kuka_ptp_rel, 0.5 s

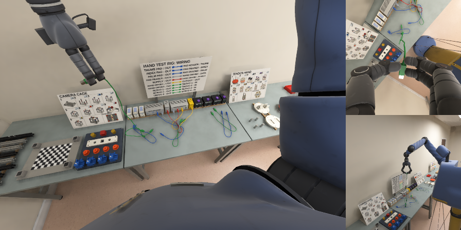R joints 137 6 -100 111 -66 41 -15, 527 182 635, 0 1 -100, -81 -58 0, 7, tips 0 -17 158, 15 11 160, -15 14 160. Torso joints 866. Base. Head -12 52. Camera 130 -18 874, 60 -13 -79, -21 -98 0

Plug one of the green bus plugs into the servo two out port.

PTP_REL {A1 -2.68, A2 1.30, A3 -0.02, A4 0.29, A5 -2.06, A6 -1.99, A7 13.60}
GRIP(0.0)
